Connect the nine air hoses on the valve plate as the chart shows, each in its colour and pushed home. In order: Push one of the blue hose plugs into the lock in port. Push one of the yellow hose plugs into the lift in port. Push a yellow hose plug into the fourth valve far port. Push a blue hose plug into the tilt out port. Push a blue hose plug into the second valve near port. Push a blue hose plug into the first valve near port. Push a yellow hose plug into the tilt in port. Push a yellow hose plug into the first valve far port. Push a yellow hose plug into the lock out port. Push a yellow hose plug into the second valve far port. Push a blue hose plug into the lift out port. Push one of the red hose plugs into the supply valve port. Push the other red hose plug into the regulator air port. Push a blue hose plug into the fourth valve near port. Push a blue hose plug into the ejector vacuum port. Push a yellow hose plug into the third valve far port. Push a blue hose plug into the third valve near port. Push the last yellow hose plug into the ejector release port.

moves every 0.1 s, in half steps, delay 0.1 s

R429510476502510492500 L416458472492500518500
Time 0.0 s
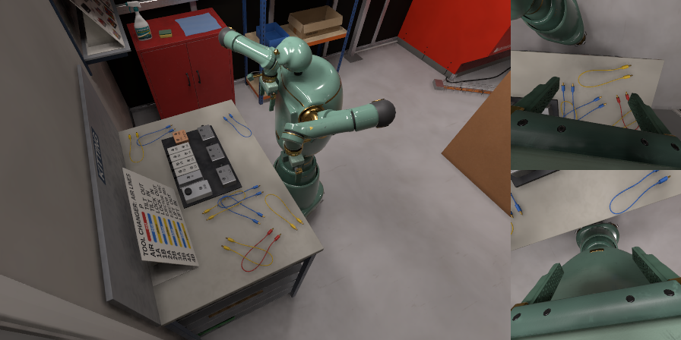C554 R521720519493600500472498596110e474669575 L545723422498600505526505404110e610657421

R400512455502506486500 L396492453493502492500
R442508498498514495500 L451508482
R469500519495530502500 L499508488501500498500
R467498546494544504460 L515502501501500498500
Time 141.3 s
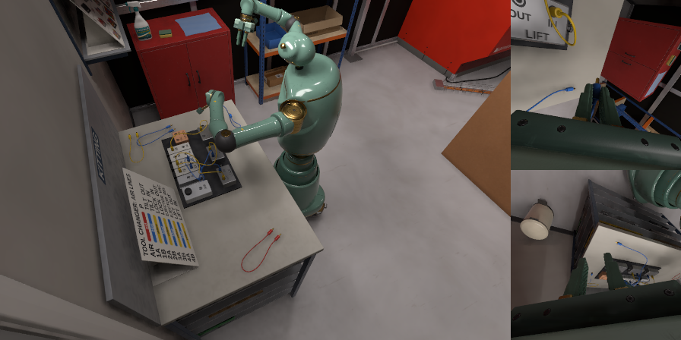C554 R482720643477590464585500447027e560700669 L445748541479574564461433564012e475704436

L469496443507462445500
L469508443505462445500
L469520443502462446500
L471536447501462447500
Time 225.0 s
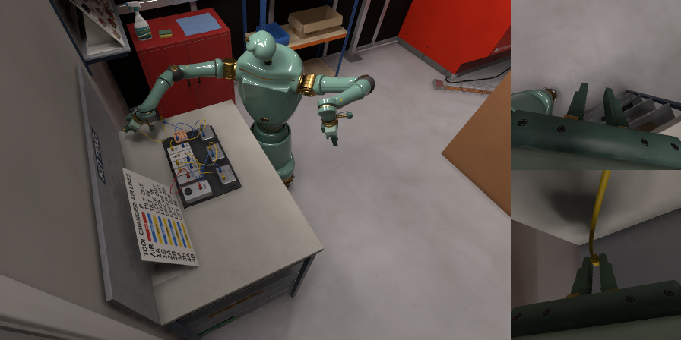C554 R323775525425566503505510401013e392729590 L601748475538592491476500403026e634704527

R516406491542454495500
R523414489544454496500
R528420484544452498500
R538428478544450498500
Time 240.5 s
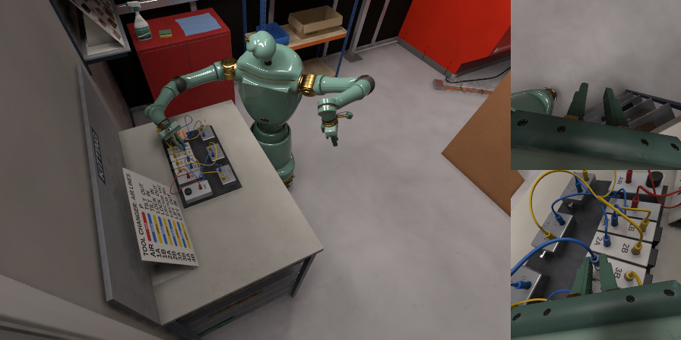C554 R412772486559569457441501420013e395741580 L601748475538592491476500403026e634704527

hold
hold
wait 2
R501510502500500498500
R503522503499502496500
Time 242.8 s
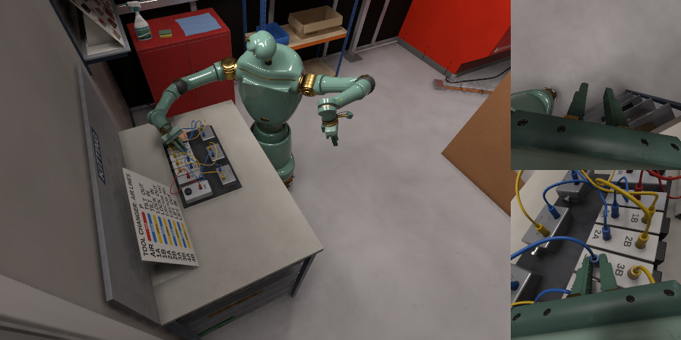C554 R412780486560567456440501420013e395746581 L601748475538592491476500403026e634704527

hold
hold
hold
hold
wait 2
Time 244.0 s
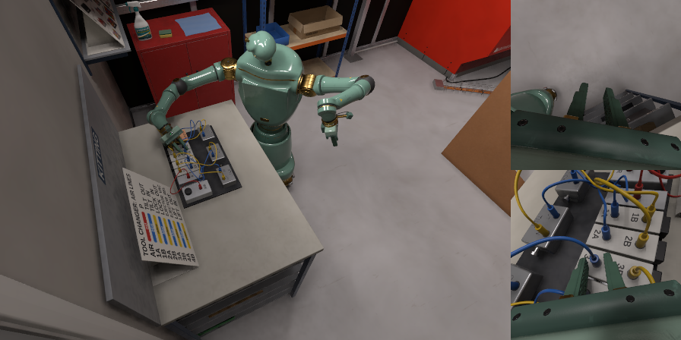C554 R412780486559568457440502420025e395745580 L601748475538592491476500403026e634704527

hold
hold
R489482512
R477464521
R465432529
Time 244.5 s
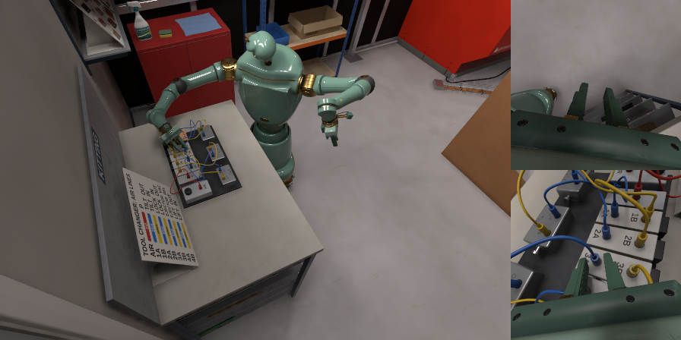C554 R410776488559568457440502420025e395744582 L601748475538592491476500403026e634704527

R459408534503500503503
R465394535514500509500
R471394536527502515500
R462408547536504521500
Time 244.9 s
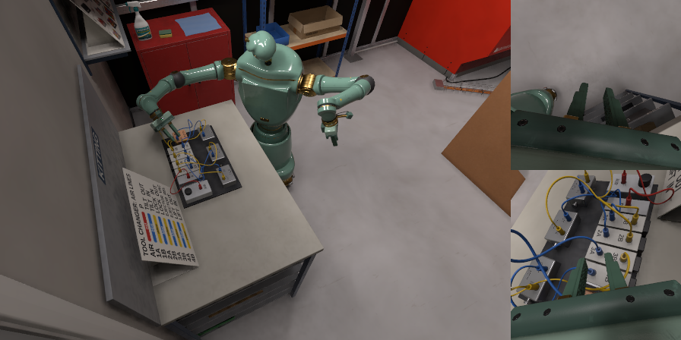C554 R402756494555575463439506421028e395731582 L601748475538592491476500403026e634704527

R446428563541506526500
R432454579544508531500
R427474586548510534500
R424494587547512536500
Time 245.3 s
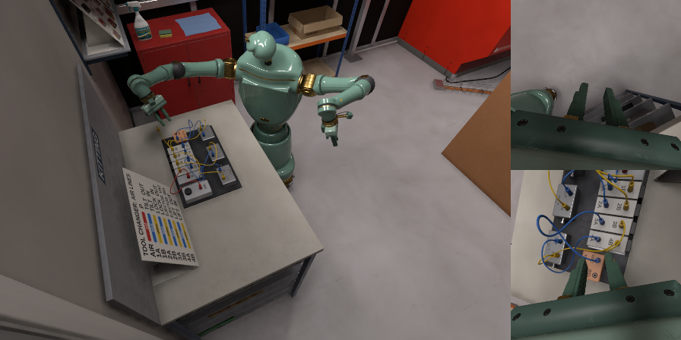C554 R389745509536592486432516428028e399715580 L601748475538592491476500403026e634704527

R422508587547512538500
R424522587546512541500
R427534586545512543500
R430554580543512543500
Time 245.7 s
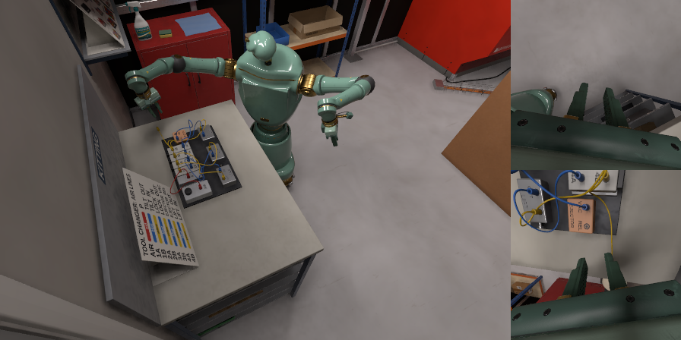C554 R375748525513599510423517439028e400710582 L601748475538592491476500403026e634704527

R437572569539512542500
R450590556536510541500
R463600543532510538500
R477600528525508533500
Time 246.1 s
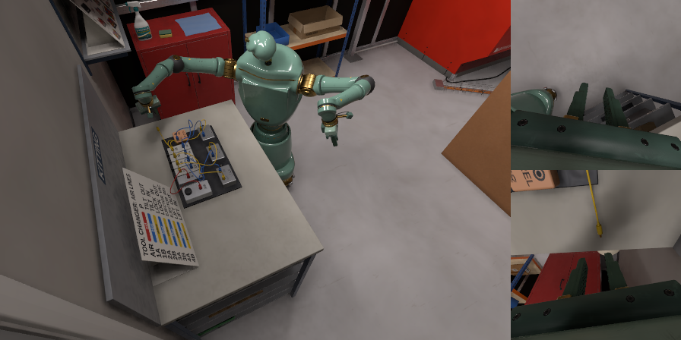C554 R363763538486592537415508449028e397713586 L601748475538592491476500403026e634704527

R486594515517506524500
R494572509509502514500
R497548503
R500522502
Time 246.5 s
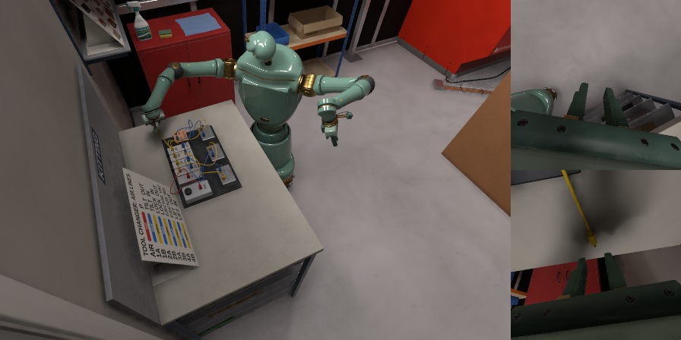C554 R360781541474584547412500452028e395722585 L601748475538592491476500403026e634704527

hold
hold
hold
R502518500500494500500
R504536499500490500500
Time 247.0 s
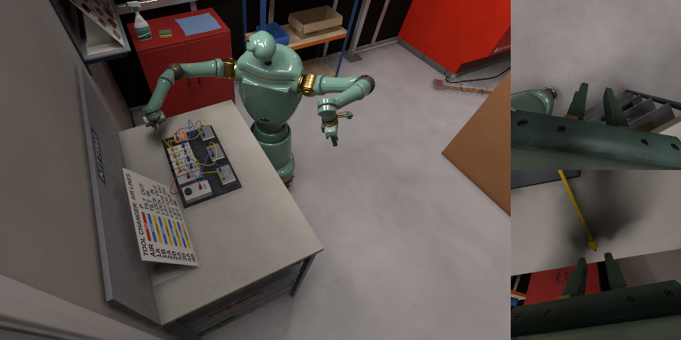C554 R360783541474585547413500451028e394725585 L601748475538592491476500403026e634704527

R504540501500492500500
R502532500
R500522500
R500514500
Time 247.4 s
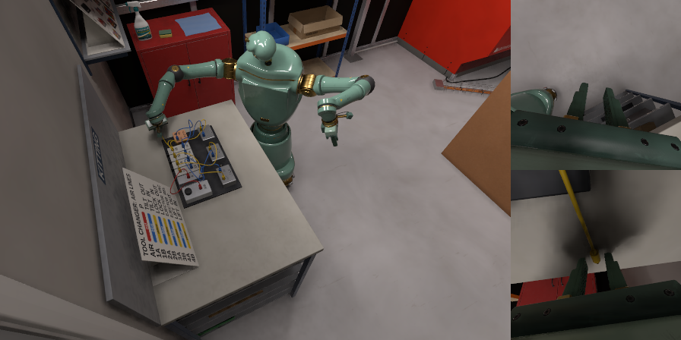C554 R361790541472584546415500448028e394728585 L601748475538592491476500403026e634704527

R500506500
hold
hold
R500502502500500500472
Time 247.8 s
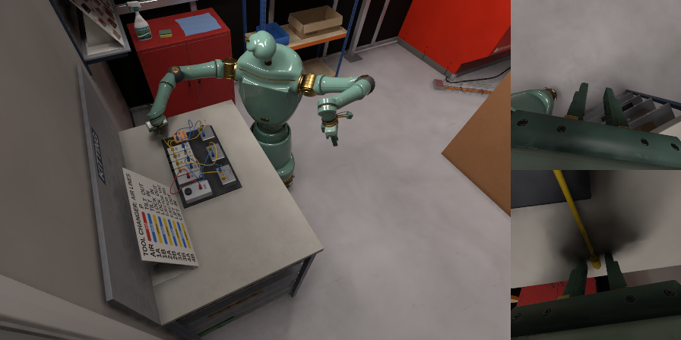C554 R361792541472585545415500447029e394729585 L601748475538592491476500403026e634704527

hold
hold
hold
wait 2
R502480500499500498500
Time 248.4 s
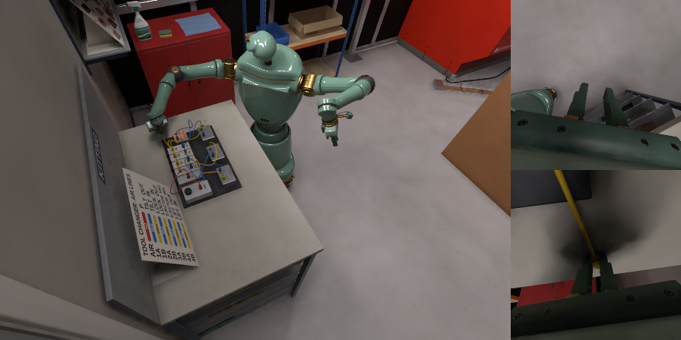C554 R361792541472585545415500448013e394729585 L601748475538592491476500403026e634704527

R504456499495498497500
R517428490483498486500
R533412483468498472500
R542410477455498463500
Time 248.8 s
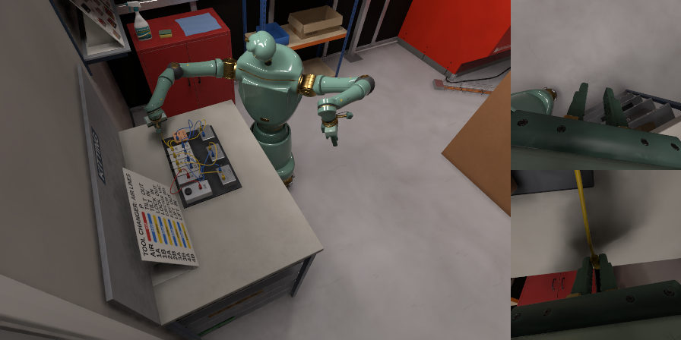C554 R364779539481592534416502446013e393723591 L601748475538592491476500403026e634704527

R547418474448496459500
R550424469444496456500
R553428467443496456500
R557434466442496458500
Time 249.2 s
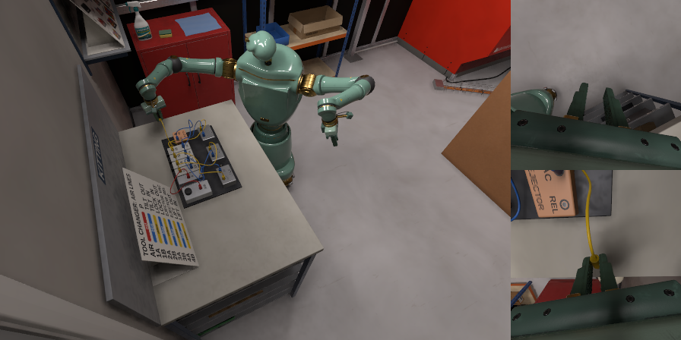C554 R373765533505600501418505443013e390722600 L601748475538592491476500403026e634704527

R560442465440496457500
R564462462440496459500
R565490460440496459500
R553528467445496463500
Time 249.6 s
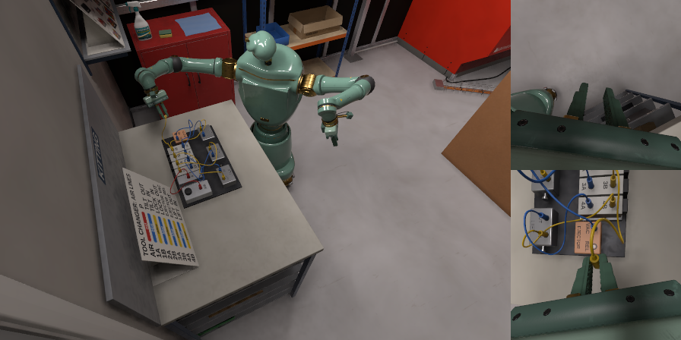C554 R388756524536583458422503438013e388731614 L601748475538592491476500403026e634704527

R534558479450498466500
R515568489461500474500
R505562495473502483500
R502548499486502491500
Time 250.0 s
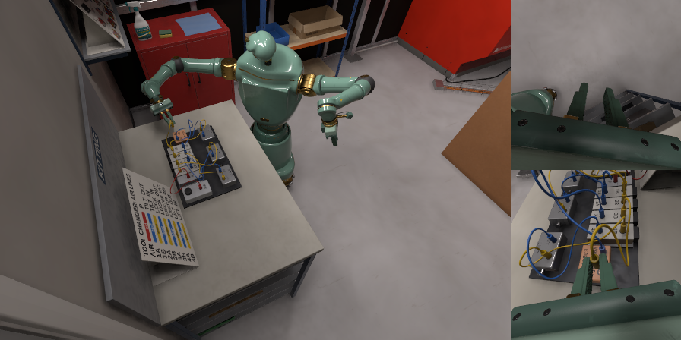C554 R392767521550562439423500437013e389737622 L601748475538592491476500403026e634704527

R502534500
R500518500
hold
hold
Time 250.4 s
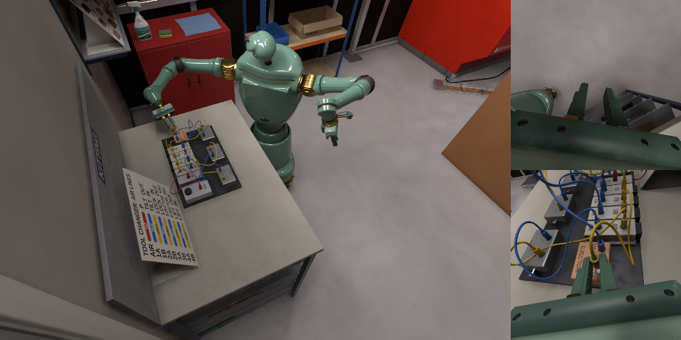C554 R393773521551558437422500437013e389739624 L601748475538592491476500403026e634704527

hold
R501508502
R503516503500500502500
R501516502
R500512500
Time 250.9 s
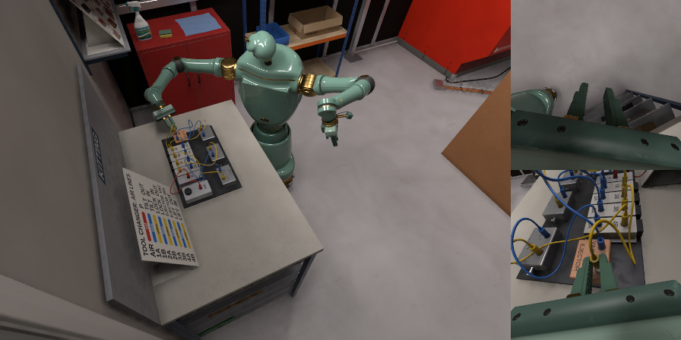C554 R393775521551558437422500437013e389739624 L601748475538592491476500403026e634704527

R500512500
R502514500
hold
hold
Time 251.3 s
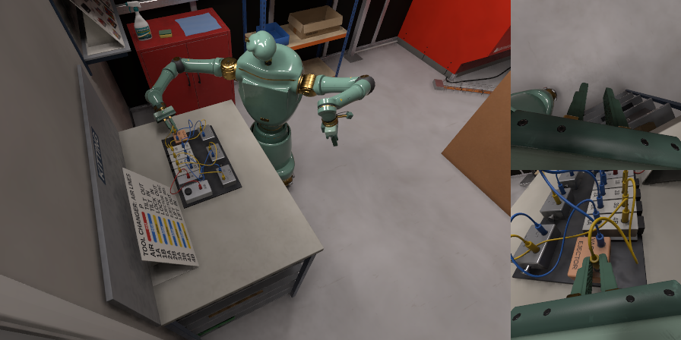C554 R393777521551558436422499437013e389739624 L601748475538592491476500403026e634704527

R500504500502500500500
hold
hold
R500510500
R500518500
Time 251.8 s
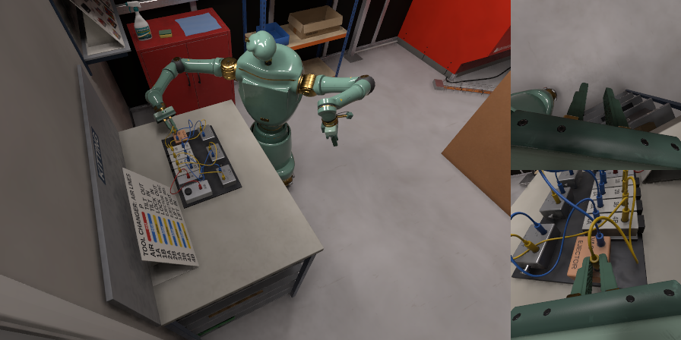C554 R393778521551558437422500437013e389739624 L601748475538592491476500403026e634704527

R500522500
R500526500
R500522500
hold
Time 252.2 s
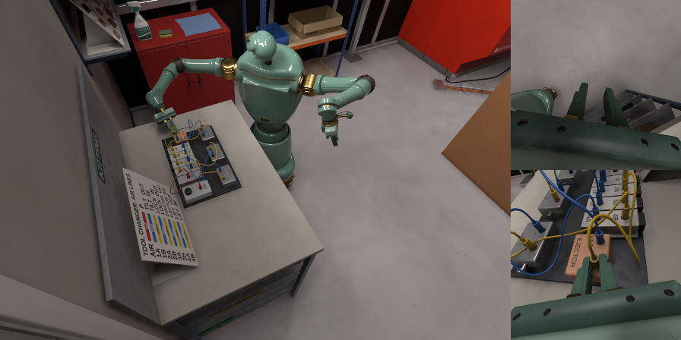C554 R393780521551558436422499437013e389740624 L601748475538592491476500403026e634704527

R500512500
R500506500
hold
hold
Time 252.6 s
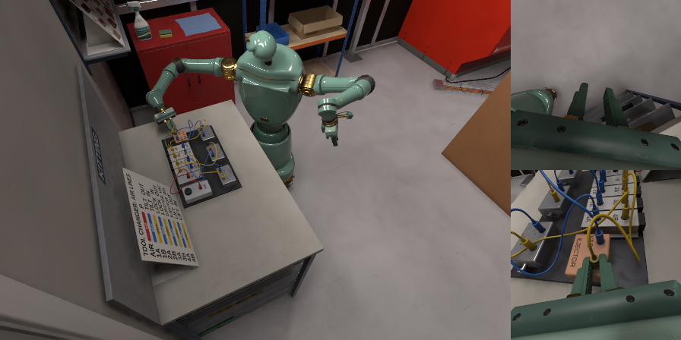C554 R393780521551558436422500437013e389740624 L601748475538592491476500403026e634704527

hold
R500502500
R500498500502500500515
R500498500502500500513
hold
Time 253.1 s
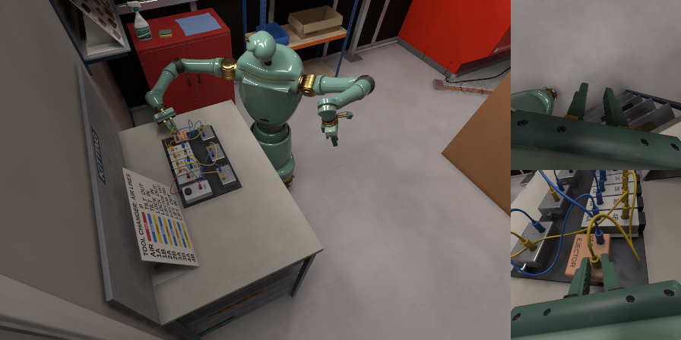C554 R393780521551558437422500437025e389740624 L601748475538592491476500403026e634704527

hold
hold
hold
R491486512
R482472526
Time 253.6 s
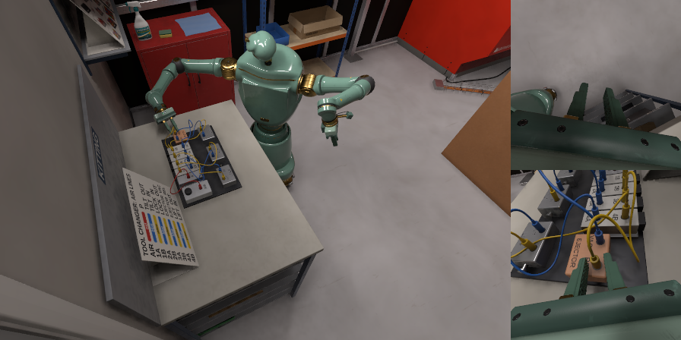C554 R393779521551559437422500437026e389739624 L601748475538592491476500403026e634704527

R471448538
R470428542
R480406532
R494392517500498500500
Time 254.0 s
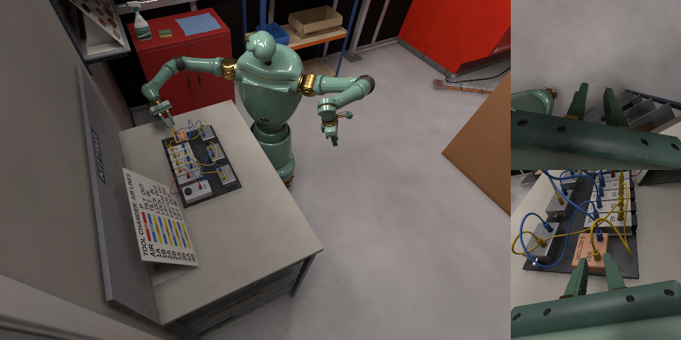C554 R388770528551559437422500437026e390738629 L601748475538592491476500403026e634704527

R500384510
R501384513
R501384521e497480487
R499388529e497478487
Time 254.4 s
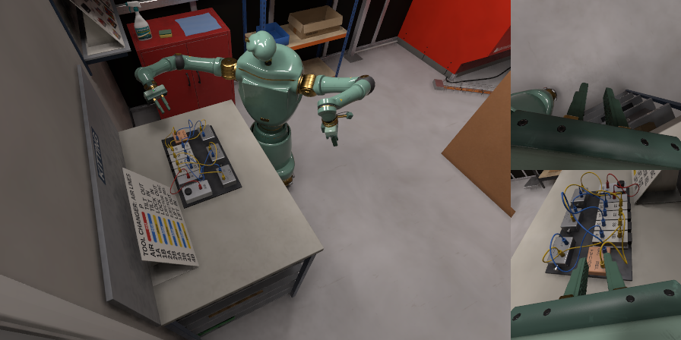C554 R386744531551559437422500437026e389734627 L601748475538592491476500403026e634704527

R500400537e498480491
R499416539e500484492
R499438533e501488494
R499460522e501492494
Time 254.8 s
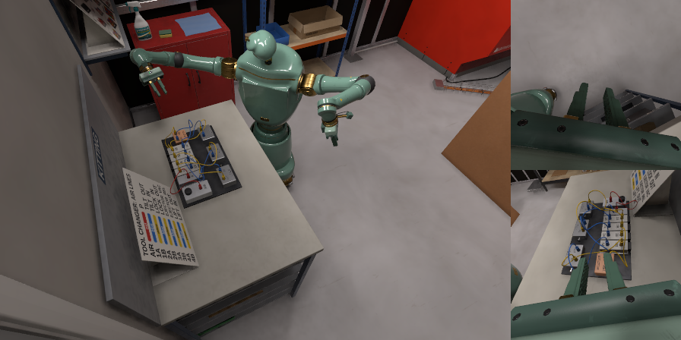C554 R386725537551559437422500437026e389731625 L601748475538592491476500403026e634703527

R500482510e501496496
Re500498498
R500498502
R500498502
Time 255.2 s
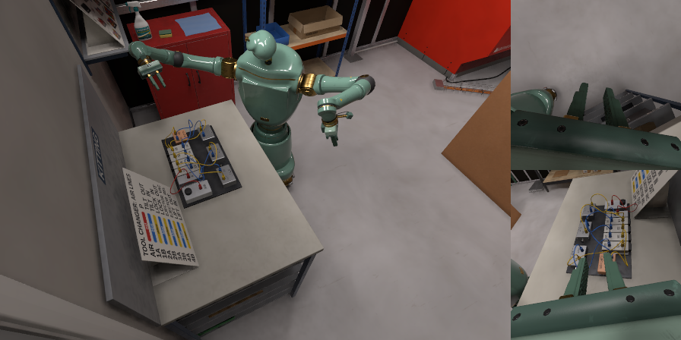C554 R386720540551559437422500437026e389730625 L601748475538592491476500403026e635703527

hold
hold
hold
hold
